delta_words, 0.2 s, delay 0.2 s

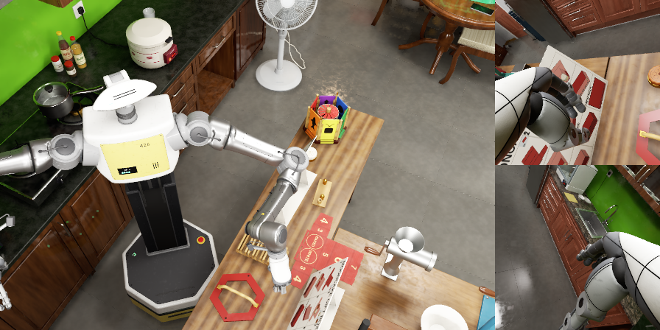R -671 1255 510, 0 100 0, 24 0 -97, 104, tips 9 -10 133, 25 112 135, 6 113 135, -11 113 131. L 120 1593 668, 0 99 16, -29 -15 94, 25, tips 15 -30 134, 26 -71 135, 7 -71 135, -11 -43 71. Base. Camera 1898, 1 80 60, 100 -1 0

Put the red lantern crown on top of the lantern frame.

R right 0t500500500i500500500m500500500r500500500 L left 66 down 70 away 23 tipaway 3 cw 11 tipleft 1 open 12t499506500i500494500m500495500r500500500
